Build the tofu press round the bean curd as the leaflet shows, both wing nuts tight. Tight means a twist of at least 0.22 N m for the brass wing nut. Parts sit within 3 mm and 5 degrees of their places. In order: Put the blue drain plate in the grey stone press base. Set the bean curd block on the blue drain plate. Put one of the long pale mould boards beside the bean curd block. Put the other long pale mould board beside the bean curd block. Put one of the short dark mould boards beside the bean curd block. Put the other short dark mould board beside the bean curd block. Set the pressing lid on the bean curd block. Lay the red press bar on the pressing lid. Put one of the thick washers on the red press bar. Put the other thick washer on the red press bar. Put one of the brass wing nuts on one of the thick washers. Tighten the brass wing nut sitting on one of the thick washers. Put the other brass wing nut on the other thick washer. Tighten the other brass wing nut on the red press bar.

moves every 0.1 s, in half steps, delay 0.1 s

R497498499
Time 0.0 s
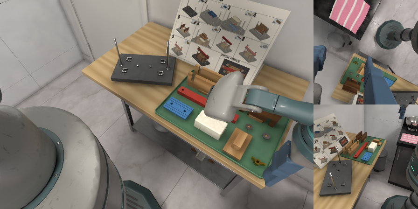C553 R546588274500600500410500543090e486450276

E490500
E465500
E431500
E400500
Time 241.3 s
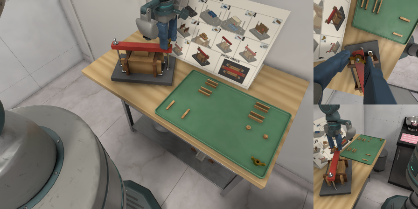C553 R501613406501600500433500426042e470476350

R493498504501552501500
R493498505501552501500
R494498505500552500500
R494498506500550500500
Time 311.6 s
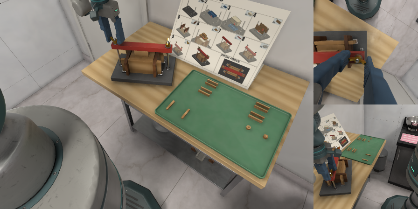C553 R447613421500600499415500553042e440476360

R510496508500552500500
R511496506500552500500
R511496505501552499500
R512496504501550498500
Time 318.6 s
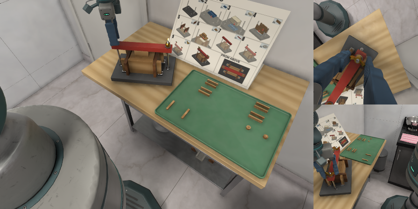C553 R451613424499600500492500600040e442477360

R502496496500506500500
R502496496500504500500
R502496496500504500500
R502496496500504500500
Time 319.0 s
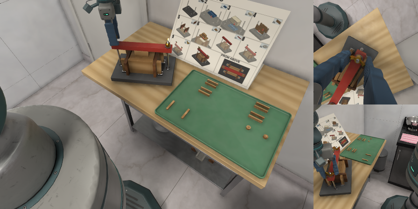C553 R451613424499600500495500600040e442477360

R502496496500506500500
R502496496500508500500
R502496498500510500500
R502496498500510500500
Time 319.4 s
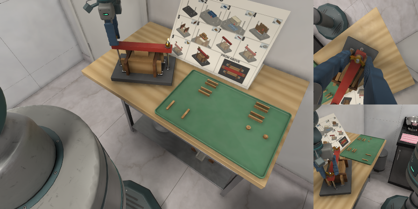C553 R451613424499600500499500600040e443477360

R502496498500510500500
R502496498500508500500
hold
R502496498500504500500
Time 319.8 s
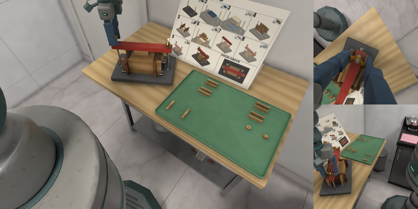C553 R451613424499600500504500600040e443477360

R502496498500506500500
hold
R502496498500504500500
R502496498500504500500
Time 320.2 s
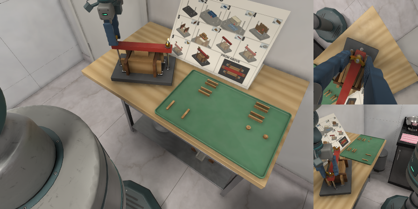C553 R452613424499600500507500600040e443477360

R502496498500504500500
R502496496500504500500
R502496496500506500500
hold
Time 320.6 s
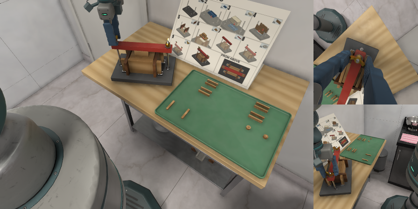C553 R452613424499600500509500600040e443477360

R502496498500504500500
R502496498500506500500
R502496498500510500500
R502496498500512500500
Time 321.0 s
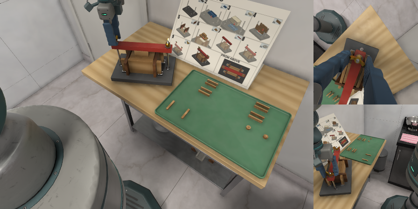C553 R452613424499600500512500599040e443477360

R502496498500510500500
R502496498500508500500
R502496498500506500500
hold
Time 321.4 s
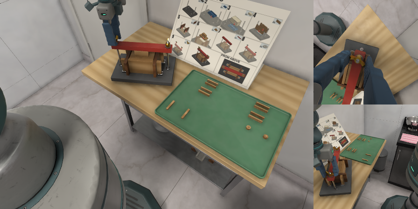C553 R452613424499600500518500598040e443477360

R502496498500504500500
R502496498500506500500
hold
R502496498500504500500
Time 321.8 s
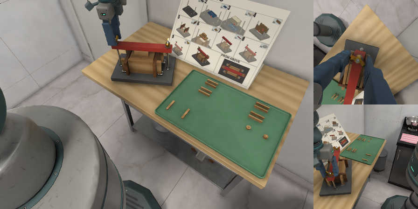C553 R452613424499600500520500598040e443477360

R502496498500504500500
R502496498500506500500
hold
R501496498500504500500
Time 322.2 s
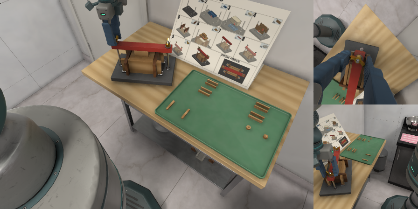C553 R452613424499600500523500597040e443477360

R501496498500506500500
R501496498500508500500
R503496497500510500500
R503496497500510500500
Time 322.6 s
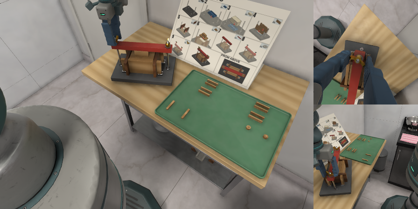C553 R453613424499600500526500597040e443477360

R503496497500510500500
R501496498500510500500
R503496497500512500500
R501496497500512500500
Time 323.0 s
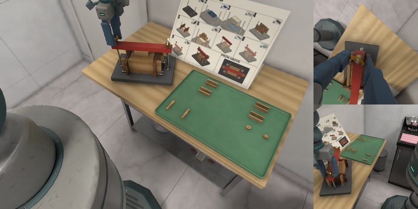C553 R453613423499600500533500595040e444477360

R501496497500510500500
R501496497500508500500
R501496497500506500500
R501496497500506500500
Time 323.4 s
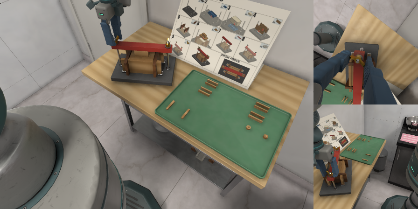C553 R453613423499600500538500592040e444477360

hold
R501498497500500500500
hold
hold
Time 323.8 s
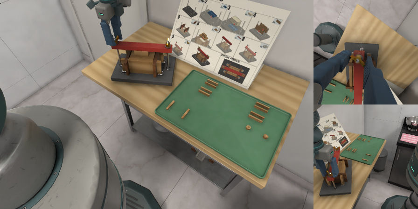C553 R453613423499600500539500592040e444477360

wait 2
R501496497500502500500
R501496497500504500500
R501496497500508500500
R503496497500510500500
hold
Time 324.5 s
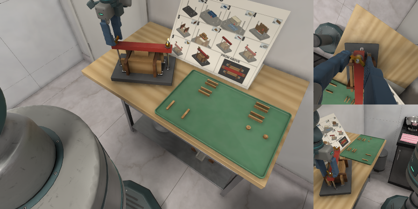C553 R453613423499600500542500591040e444477360

R501496497500504500500
R501496497500504500500
hold
R501496497500504500500
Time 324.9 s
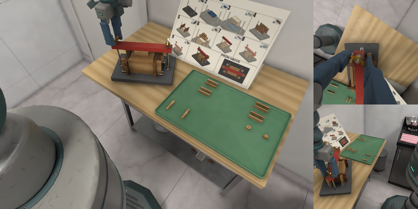C553 R454613423500600500544500590040e444477360

hold
R501496497500506500500
hold
hold
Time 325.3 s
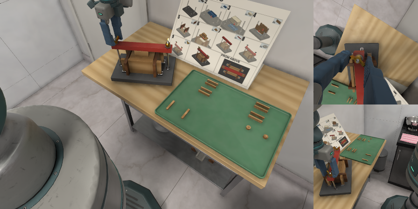C553 R454613423500600500546500589040e444477360

R501496497501504502500
hold
R501498497500504500500
hold
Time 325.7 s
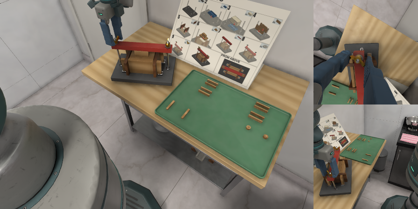C553 R454613423499600500547500588040e444477360

hold
hold
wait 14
R501498497500506500500
R503498496500510500500
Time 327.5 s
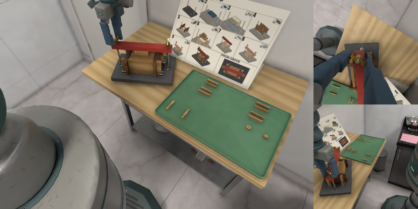C553 R454613423499600500548500588040e444477360

R503498496500512500500
R502498496500510500500
R502498496500508500500
R502498496500506500500
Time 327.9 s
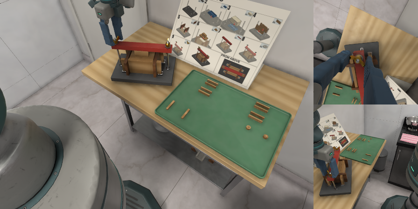C553 R454613423499600500554500584040e444477360

R502498496500506500500
hold
R501498497500504500500
R502498496500506500500
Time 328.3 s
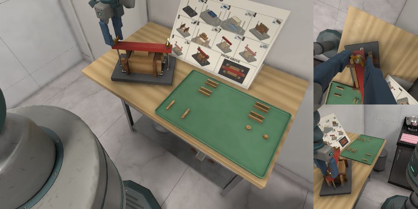C553 R454613423499600500555500583040e444477360

R502498496500508500500
R502496496500510500500
R502496496500508500500
R502496496500506500500
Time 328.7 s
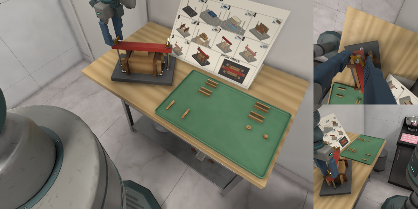C553 R454613423500600500559500580040e444477360

hold
R502496496500504500500
R502496496500506500500
R502496496500506500500
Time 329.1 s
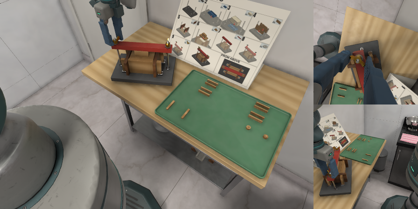C553 R454613423500600500561500579040e444477360

R502496496500508500500
R502496496500510500500
R502496496500510500500
R502496496501510502500
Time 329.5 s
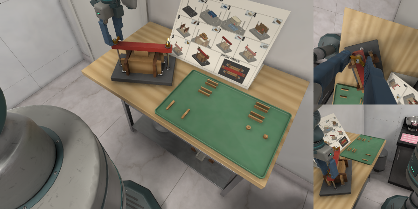C553 R455613422500600500565500576040e444477360

R502496496501508502500
R502496496500508500500
hold
R500496497500504500500
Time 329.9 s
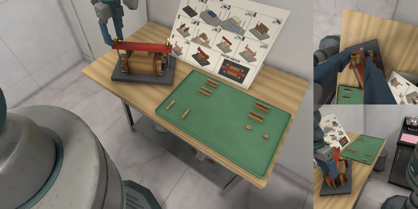C553 R455613422499600500568500573040e445477360

R500498497500504500500
R500498497500506500500
R502498496500506500500
R501498496500506500500
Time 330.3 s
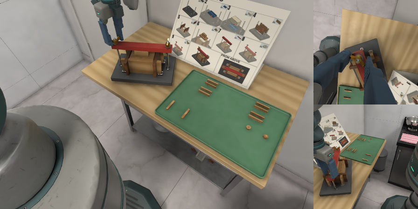C553 R455613422499600500570500571040e445477360

hold
R500498497500506500500
hold
R500498497500506500500
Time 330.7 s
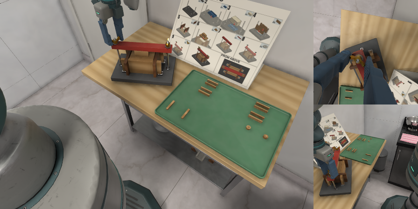C553 R455613422499600500572500570040e445477360

hold
hold
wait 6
R500496497500502500515
R500496497500502500510
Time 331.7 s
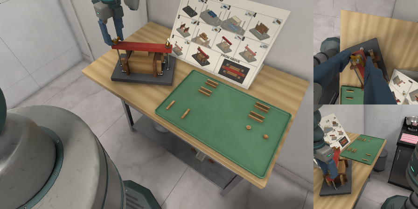C553 R455613422500600500572500569040e445477360

hold
hold
hold
hold
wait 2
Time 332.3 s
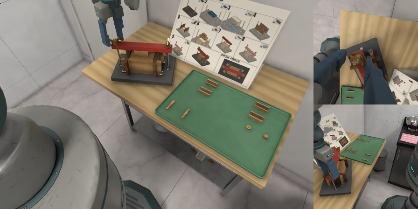C553 R455613422500600500573500568051e445477360

R501482499
R506466500501498501500
R515450498501492501500
R528448496500486500500
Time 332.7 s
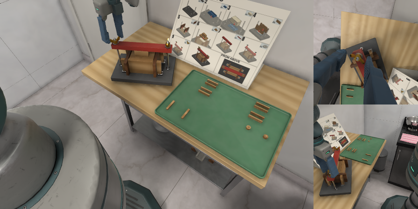C553 R456607422499600500571500570051e445473357

R542466494500478500500
R554488493500470500500
R559498488500468500500
R559498488500468500500
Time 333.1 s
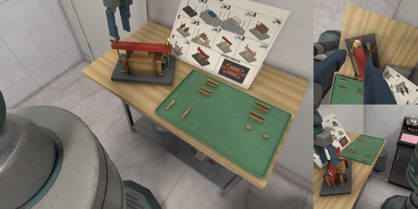C553 R467603421499600500556501583051e450472355

R557496488500466500500
R558496489502466499500
R559498488502468499500
R556498489499468498500
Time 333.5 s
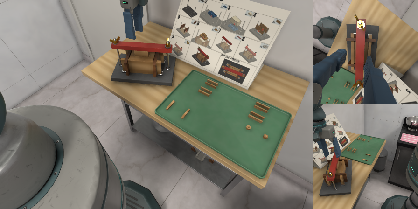C553 R479603419499600500533500594051e457473353

R555496489499466498500
R557496490500466500500
R557496488502468500500
R557498489502468500500
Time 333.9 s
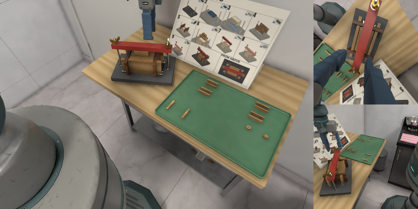C553 R492603417499600500509500600051e464474352

R555498489500468498500
R554502491500470498500
R538512493500478500500
R520522496500488500500
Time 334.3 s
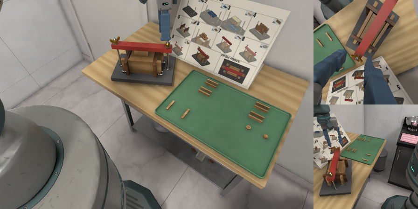C553 R503604416499600500487500599051e470477351

R506516499
R500504498500498498500
hold
hold
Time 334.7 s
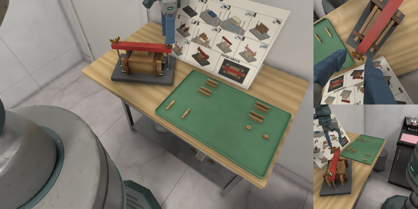C553 R504607416499600500484500599051e470479352

hold
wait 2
R496498499
hold
hold
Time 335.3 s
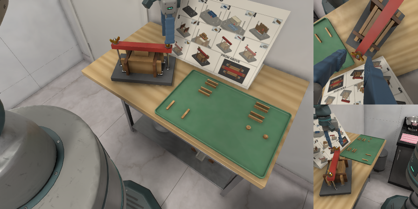C553 R503607416500600500485500599051e470479352

R498496498
hold
R498498498
R500502498
R501506496
R501508496
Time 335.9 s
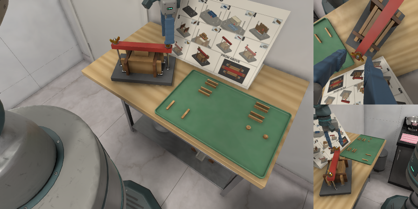C553 R504607416500600500485500599051e470479352

R501508496
R500508498
R500510498
R498510498
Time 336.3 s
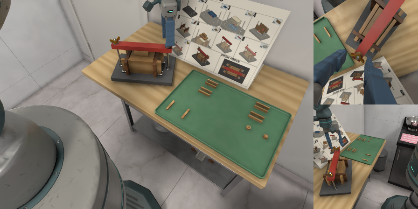C553 R504610416500600500485500599051e471481353

R498510498
R498508498
R499508496
R499506496
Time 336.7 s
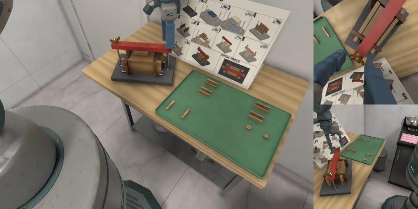C553 R504612415500600500485500599051e471482354

R499504496
hold
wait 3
R499498496500500500483
hold
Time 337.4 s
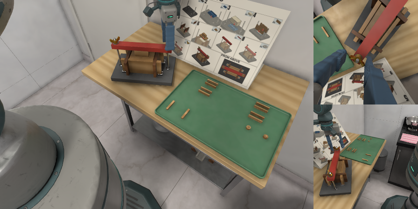C553 R504613415500600500485500599051e472482354

hold
hold
hold
hold
R500498498500504500490
